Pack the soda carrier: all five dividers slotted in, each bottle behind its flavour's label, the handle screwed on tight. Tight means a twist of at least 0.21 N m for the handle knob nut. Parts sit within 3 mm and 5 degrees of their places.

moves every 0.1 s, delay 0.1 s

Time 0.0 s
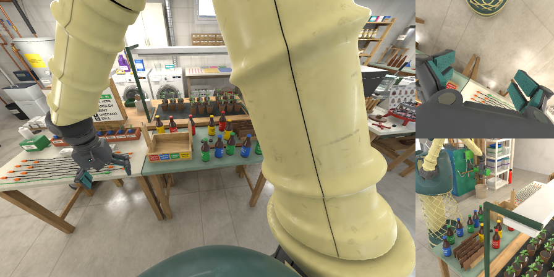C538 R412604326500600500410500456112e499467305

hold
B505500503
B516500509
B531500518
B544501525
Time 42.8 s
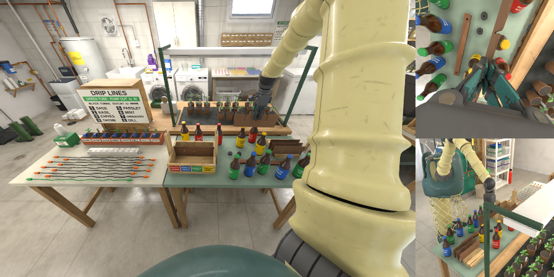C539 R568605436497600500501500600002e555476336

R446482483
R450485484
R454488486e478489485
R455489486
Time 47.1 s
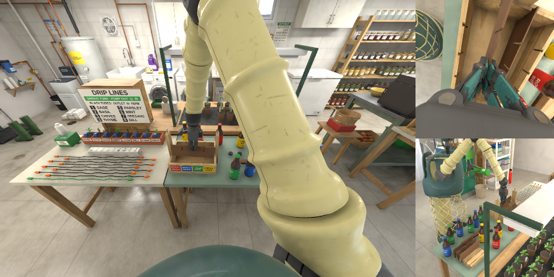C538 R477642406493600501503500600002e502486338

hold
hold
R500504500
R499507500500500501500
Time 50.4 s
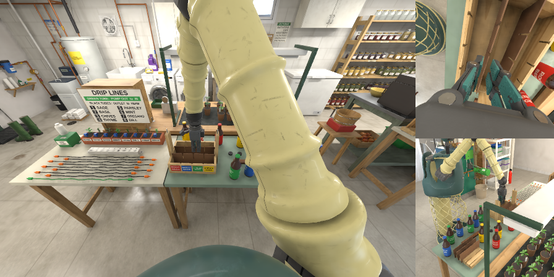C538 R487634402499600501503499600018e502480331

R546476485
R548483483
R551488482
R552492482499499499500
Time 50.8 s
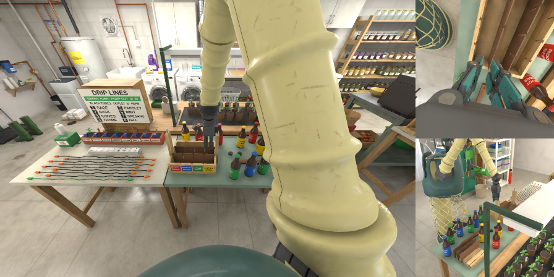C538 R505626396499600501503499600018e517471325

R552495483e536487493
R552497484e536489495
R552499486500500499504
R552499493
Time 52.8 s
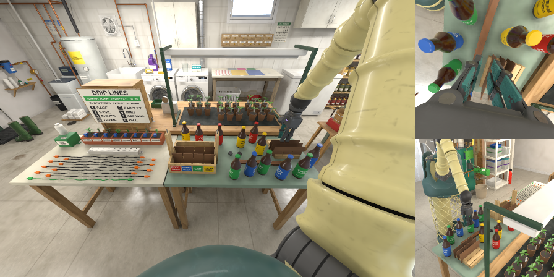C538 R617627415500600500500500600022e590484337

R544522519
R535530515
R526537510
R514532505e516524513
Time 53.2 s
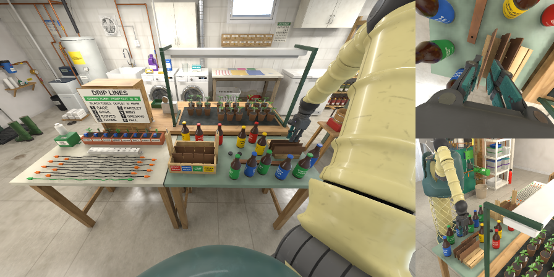C538 R636640423500600499501501600022e600498345

R504523502
R498512500
R496505498
hold
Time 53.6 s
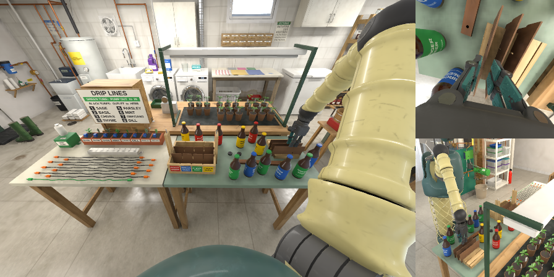C539 R636648423500600500500500600022e600502346

hold
hold
hold
hold
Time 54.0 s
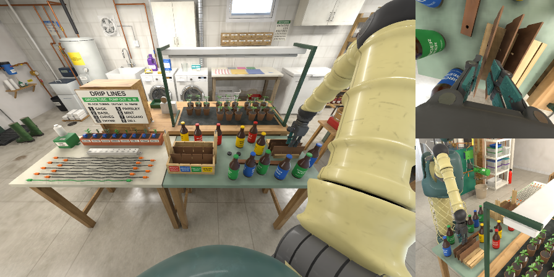C539 R634648422500600500500500600022e598500345

hold
hold
R500502500
hold
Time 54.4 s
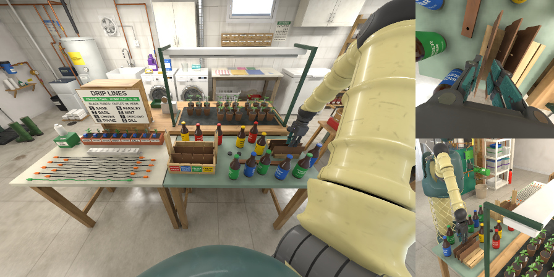C539 R635647423501600500500500600022e601501347

hold
hold
R502508500
R500512500
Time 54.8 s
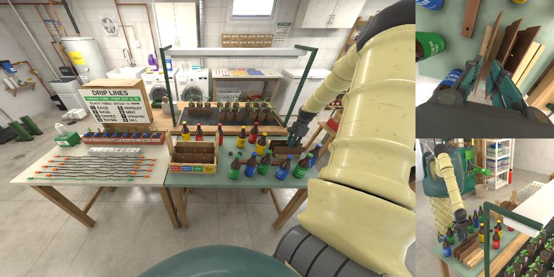C538 R637648423500600500501500600022e603503348

R498515499
R498516499
R498514498
R498510498
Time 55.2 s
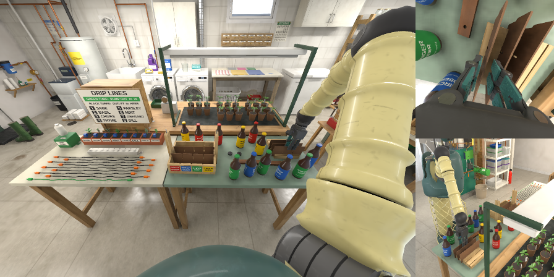C539 R636656423500600500500500600022e602507350

R498505499
hold
R499499499
R499499499500500500478
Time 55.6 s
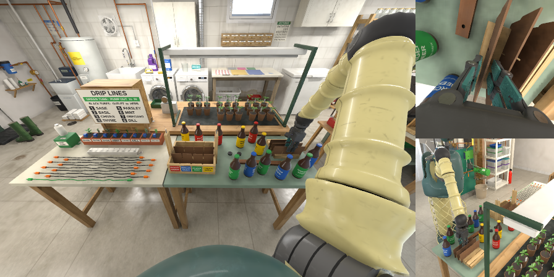C539 R635658423500600500500500600022e602508351

hold
hold
hold
hold
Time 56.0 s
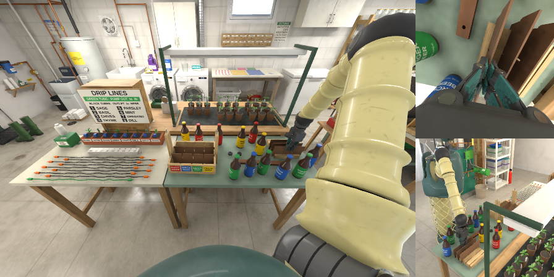C539 R636658423500600500500500600002e603508351

R501500500
hold
hold
hold
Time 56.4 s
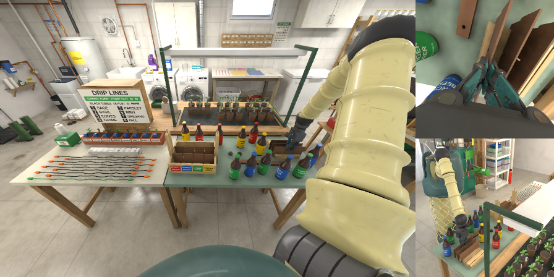C538 R637658423500600500501500600002e604509352

hold
R499488499
R499475499
R496459500500496500500e497476482
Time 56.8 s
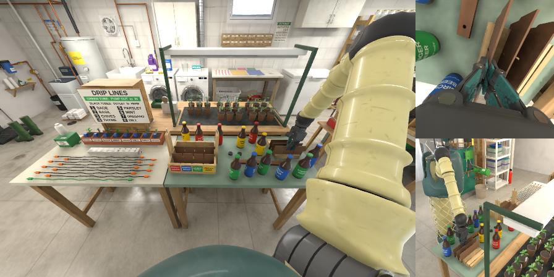C539 R636651423500600500500500600002e602505349

R491449499500492500500
R482445498500490500500
R473448497499490500500
R465453497499489500500
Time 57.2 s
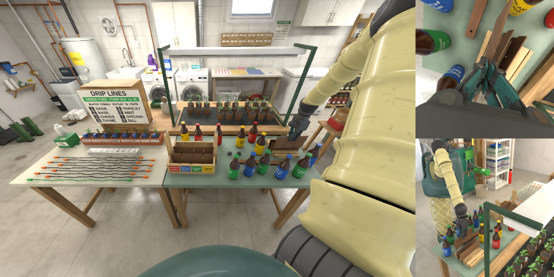C539 R628633422500600500488500599002e595491338

R459458497499489500500
R455463497499489500500e487484488
R453466498499489500500e489486489
R453473498499489500500e488489492
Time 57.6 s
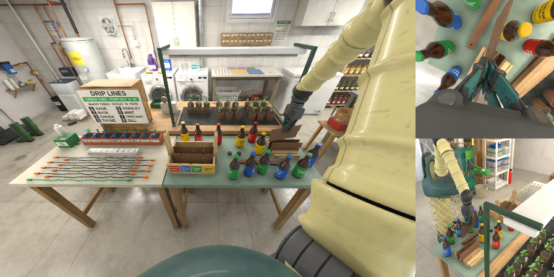C539 R609614421500600499469501595002e587480331

R452477500499489501500e487489493
R453482500499489501500e485490493
R455484500499489501500e484488492
R451484498499489501500
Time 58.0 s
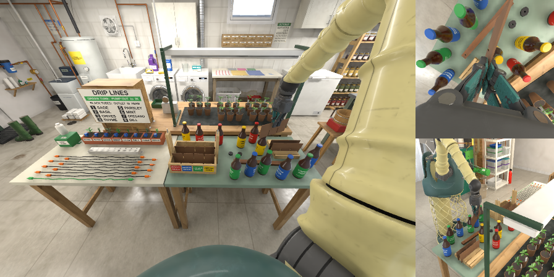C539 R592607421500600498456502590002e580474328

R447482497499489501500
R445482497500489501500
R445484497500489501500
R448487497499490501500e484494496
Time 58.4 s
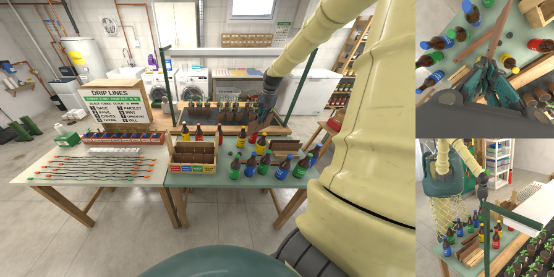C538 R569600421500600498441502581002e572470326

R449490498499490501500e485496497
R448490499500489501500
R447490498500489501500
R446490497499489501500
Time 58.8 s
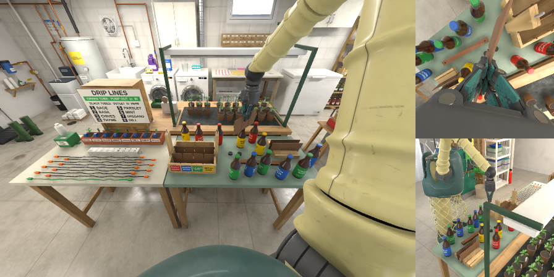C538 R546595420500600497429502571002e563468324

R447491497499489501500
R447492498500489501500e483499502
R447493498500490501500
R446494498500490501500
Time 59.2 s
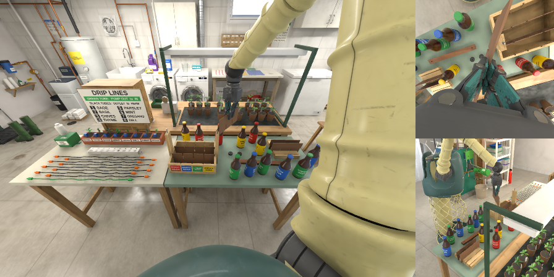C538 R520592419500600496418502557002e553467325

R445496497499489501500
R445499497499489501500
R445502498500489502500e480506509
R446506497500489502500e480508512
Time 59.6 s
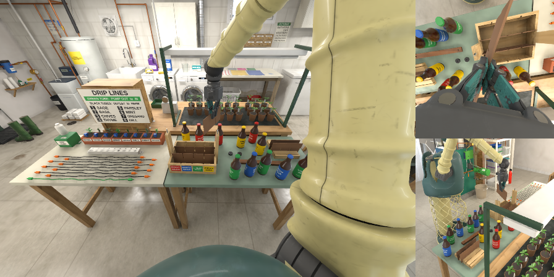C538 R500592418500600495410502544002e543469328

R447508498500489501500e477510513
R449514498500490501500
R451520497500490501500
R455526497500489501500
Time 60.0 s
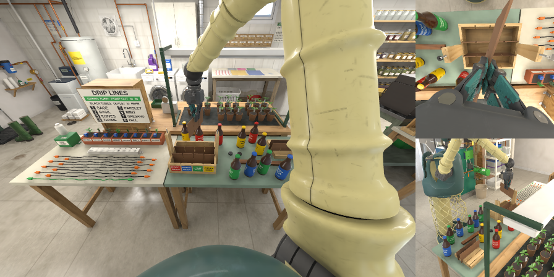C538 R478597416500600495404501529002e531474334

R459533497500489502500
R466540498500489502500
R475545499500489501500
R484547500500490501500e489526525
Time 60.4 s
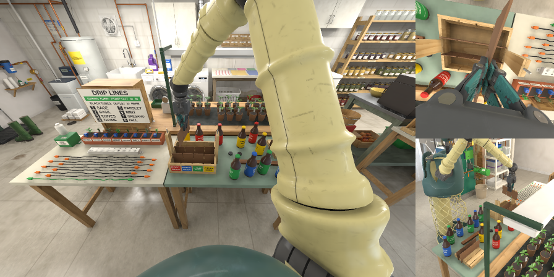C538 R462617415500600494401501511002e521483343

R491545500500491501500
R496536500500494501500
R499525500500497501500
R499513499
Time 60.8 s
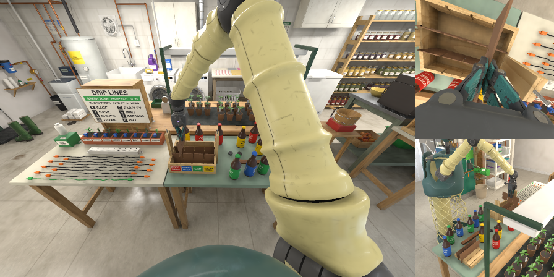C538 R460631415499600493400499503002e518492351

R500506499
hold
hold
hold
hold
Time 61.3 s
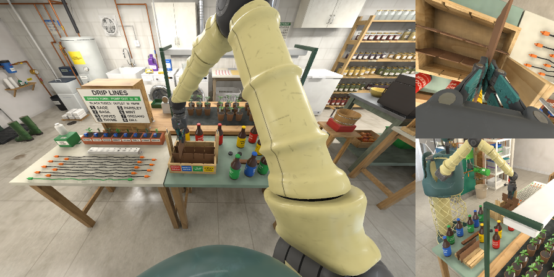C538 R460631415499600494400499503002e518493352

hold
R501499500
hold
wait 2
R500505501
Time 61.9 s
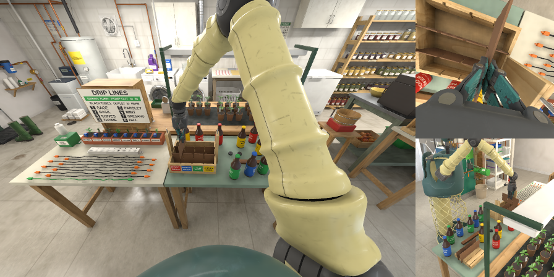C538 R460631415499600494400499503002e518492351

R500512501499500500500
R500518501
R500520500
R500518499
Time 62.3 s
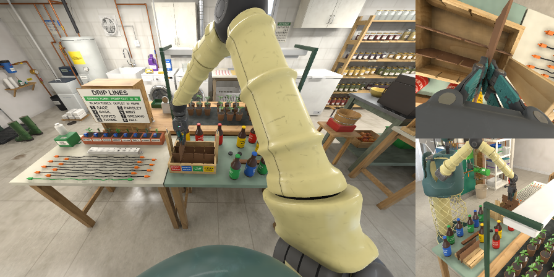C539 R460638416499600493400499503002e516496354

R500514499
R500508499
hold
R500500499
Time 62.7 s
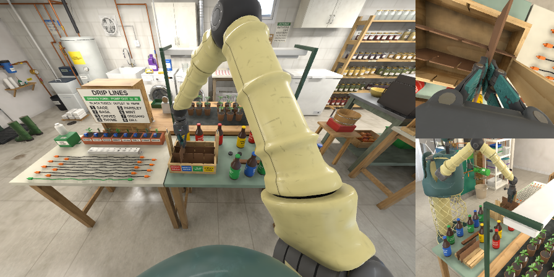C538 R460642416499600494400499503002e515498356

hold
hold
R499505500500500500500
R498510500
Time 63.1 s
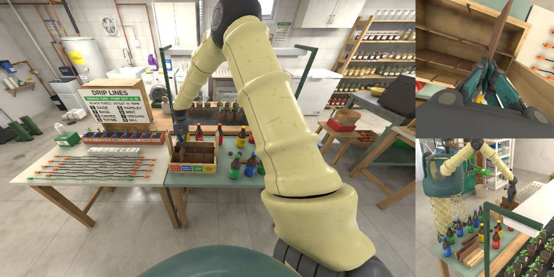C538 R460643416499600493400499503002e515499356

R498511500
R499509500502500500500
R500509498504500500500
R500510496506500500500
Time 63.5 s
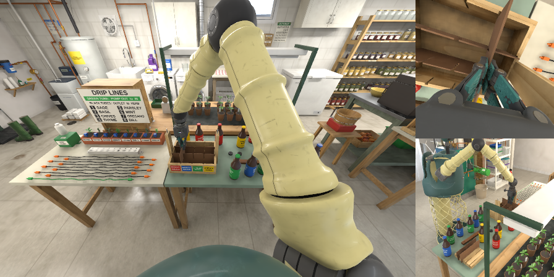C538 R459647416499600496400499503002e512500356

R500514497505500500500
R500517498
R501518499e496511507
R501517500e498511508
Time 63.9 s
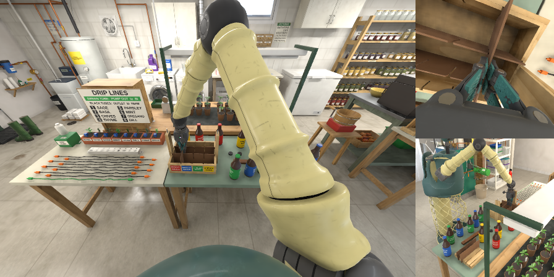C538 R460654415499600500400499503002e508503357

R500511500e498507505
Re499502501
hold
hold
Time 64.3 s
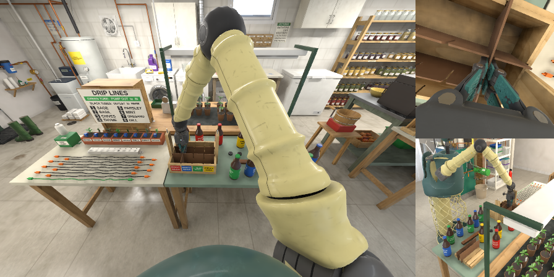C538 R460657415499600500400499503002e508505358

R500500499501500500514
R500500499501500500512
R500500500
R500500500500500500500
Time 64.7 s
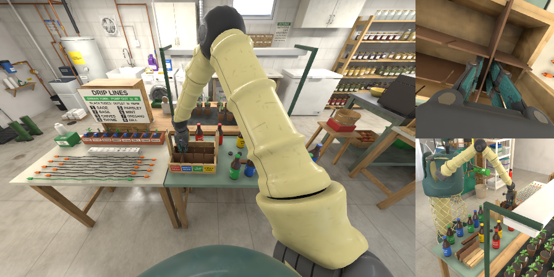C538 R460657415499600501400499503018e508504358

R500500500
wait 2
R500487500500501500500
R501473500500503500500
R507459501500507500500
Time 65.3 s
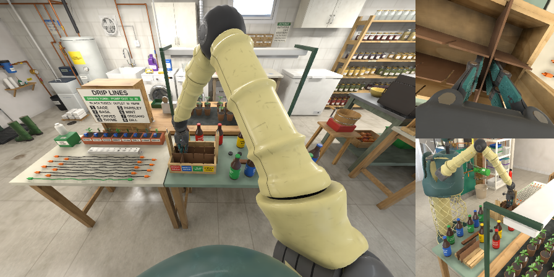C539 R460654415499600501400499504018e509501355

R514454503500510500500
R523455508499512500500e523474485
R533461512499512499500e527477488
R541470515499512499500
